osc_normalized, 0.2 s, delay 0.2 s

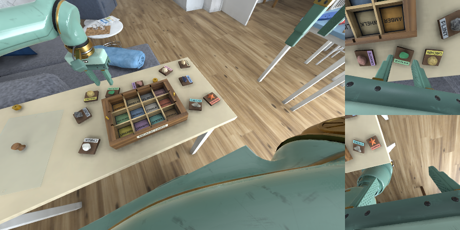R 335 -461 1085, 0 0 -100, 0 -100 0, 110. L 614 87 896, 0 1 -100, 33 94 1, 41. Base. Camera 185 -27 1228, 46 -20 -86, -40 -92 0

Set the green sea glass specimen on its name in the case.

[0.000, 0.000, 0.000, 0.000, 0.000, 0.000, -1.00, 0.000, 0.002, -0.002, 0.003, 0.002, -0.005, 0.25, 0.000, 0.000, 0.000]
